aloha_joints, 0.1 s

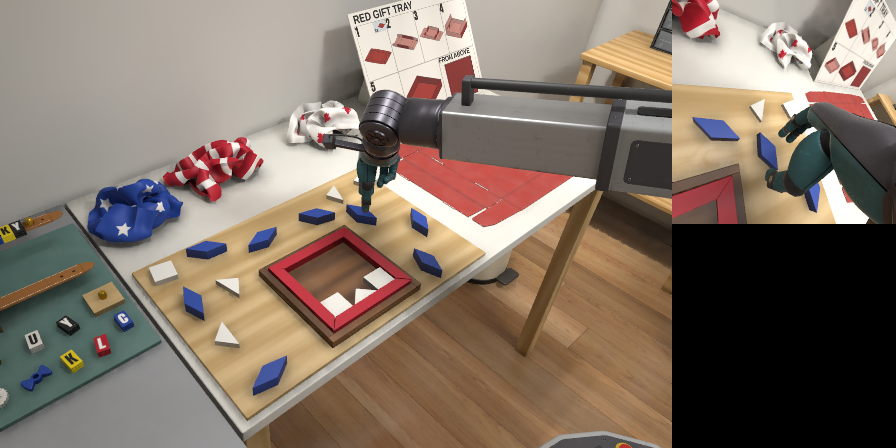R joints -33 80 193 -28 -70 75, 678 334 869, -12 8 -99, 82 -55 -15, 50, tips 15 15 122, 24 80 123, 7 80 123, -9 32 78, -18 32 70. Torso joints 701. Base. Camera -9 816 1492, 66 -40 -64, -49 -87 4
[-0.583, 1.394, 0.193, -0.487, -1.226, 1.307, 0.54, 0.015, 0.015, 0.122, 0.024, 0.080, 0.123, 0.007, 0.080, 0.123, -0.009, 0.032, 0.078, -0.018, 0.032, 0.070, 0.701, 0.000, 0.000, 0.000]

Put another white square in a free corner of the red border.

[-0.537, 1.381, 0.238, -0.589, -1.303, 1.513, 0.55, 0.015, 0.014, 0.122, 0.023, 0.080, 0.123, 0.007, 0.080, 0.123, -0.009, 0.031, 0.077, -0.018, 0.032, 0.071, 0.701, 0.000, 0.000, 0.000]
